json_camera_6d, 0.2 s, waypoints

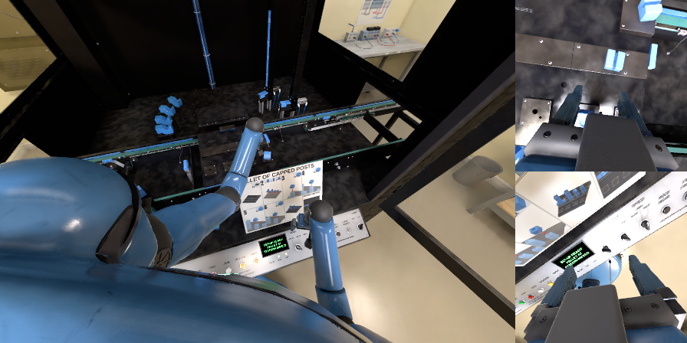R 203 248 742, 1 53 85, 99 10 -7, 94. L -36 -142 918, -11 18 98, 97 -19 15, 64. Base. Head 22 53. Camera 876, 0 -60 -80
{"right": {"position": [0.203, 0.248, 0.742], "rotation": [0.119, -0.841, 0.527, 0.993, 0.097, -0.070], "gripper": 0.094}, "left": {"position": [-0.036, -0.142, 0.918], "rotation": [-0.215, -0.964, 0.156, 0.970, -0.192, 0.148], "gripper": 0.064}, "base": [0.000, 0.000, 0.000], "head": [0.382, 0.923]}

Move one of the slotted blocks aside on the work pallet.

{"right": {"position": [0.203, 0.247, 0.742], "rotation": [0.119, -0.841, 0.528, 0.993, 0.097, -0.070], "gripper": 0.094}, "left": {"position": [-0.033, -0.180, 0.944], "rotation": [-0.173, -0.977, 0.126, 0.980, -0.158, 0.123], "gripper": 0.064}, "base": [0.000, 0.000, 0.000], "head": [0.382, 0.923]}
